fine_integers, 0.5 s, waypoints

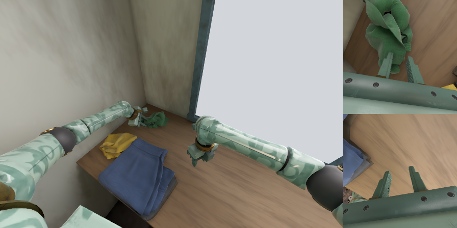R 428 10 898, 0 0 -100, 75 -66 0, 40. L 608 383 830, 47 -22 -86, -88 -21 -43, 30. Base. Head 20 42. Camera 134 29 1414, 70 25 -67, 34 -94 0
42800,950,89817,-28594,-12984,31,4023,60796,38271,82983,-22058,18764,-7737,3042,0,0,0,3495,7338

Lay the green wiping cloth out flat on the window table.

42806,950,89814,-28591,-12985,33,4023,61369,38073,81812,-22041,18752,-7735,2542,6,16,1,3495,7352
